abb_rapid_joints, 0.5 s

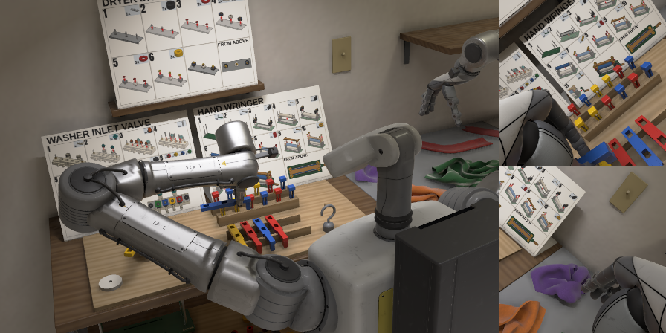R joints 154 118 -122 97 -82 85 -172, 460 -513 250, 0 0 -100, 100 0 0, 104, tips 9 -10 133, 25 112 135, 7 113 135, -11 113 131. L joints 105 68 -76 141 76 -77 87, 518 95 157, 2 0 -100, -97 23 -2, 1, tips 17 -38 133, 17 -61 135, 7 -48 68, -11 -46 60. Torso joints 538. Base. Camera -627 596 826, 82 -39 -42, -46 -89 -8
T_ROB_R: MoveAbsJ [154.5,117.8,-122.4,97.3,-81.8,84.6,-172.5], vmax, fine, tool0;
T_ROB_R: g_MoveTo 103.7;
T_ROB_R: Set_thumb [8.8,-9.9,133.1];
T_ROB_R: Set_index [24.9,112.3,134.9];
T_ROB_R: Set_middle [6.5,112.7,135.3];
T_ROB_R: Set_ring [-11.4,113.1,131.3];
T_ROB_L: MoveAbsJ [104.5,68.0,-75.8,140.5,76.2,-77.0,87.1], vmax, fine, tool0;
T_ROB_L: g_MoveTo 0.9;
T_ROB_L: Set_thumb [16.5,-37.7,133.4];
T_ROB_L: Set_index [17.3,-61.4,134.8];
T_ROB_L: Set_middle [6.9,-48.3,67.8];
T_ROB_L: Set_ring [-10.8,-46.3,60.1];
Set_torso [538.4];
Set_base [0.0,0.0,0.0];

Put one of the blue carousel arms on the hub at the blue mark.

T_ROB_R: MoveAbsJ [154.4,117.8,-122.4,97.4,-81.8,84.5,-172.4], vmax, fine, tool0;
T_ROB_L: MoveAbsJ [109.9,64.5,-81.2,136.6,82.1,-97.1,116.9], vmax, fine, tool0;
T_ROB_L: g_MoveTo 0.0;
T_ROB_L: Set_thumb [19.5,-65.7,121.4];
T_ROB_L: Set_index [22.2,-34.3,121.3];
T_ROB_L: Set_middle [6.8,-48.2,68.1];
T_ROB_L: Set_ring [-10.8,-46.0,60.4];
Set_base [0.2,-0.1,0.0];
